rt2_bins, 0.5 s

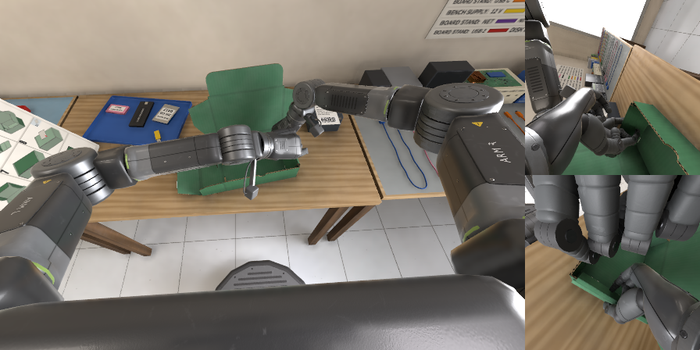R 510 -119 824, 5 -30 -95, -14 94 -30, 10, tips 16 30 123, 15 65 124, 7 45 62, -10 43 56, -22 42 51. L 439 -95 915, 57 -12 -81, 4 99 -11, 18, tips 17 -23 106, 17 -70 108, 6 -44 74, -10 -40 66, -22 -39 60. Base. Head -3 58. Camera 69 -4 1405, 52 -3 -85, -6 -100 0

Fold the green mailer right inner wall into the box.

0 128 128 128 128 128 128 255 128 128 128 128 128 128 128 128 128 128 128 128 128 128 128 141 106 113 128 128 128 232 128 124 128 128 135 128 128 128 128 128 128 128 128 128 128 128 128 128 128 128
